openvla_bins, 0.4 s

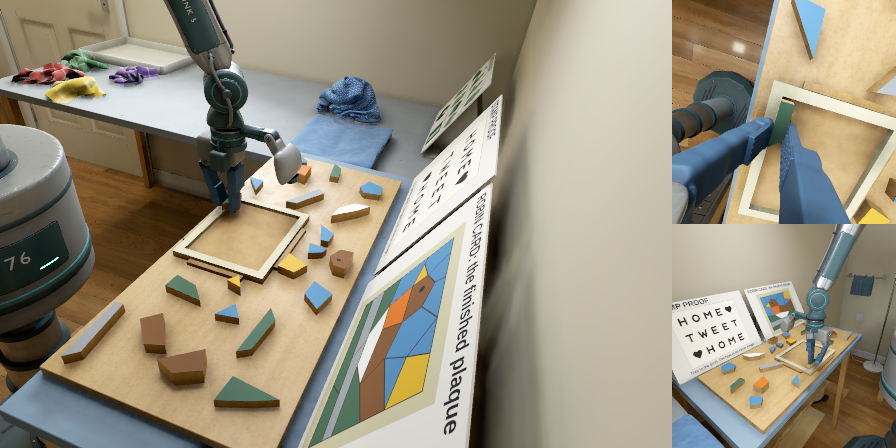R -218 -42 899, -9 81 58, 94 26 -21, 15. Camera 554, 9 -81 -58

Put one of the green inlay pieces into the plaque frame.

129 130 131 128 129 129 32
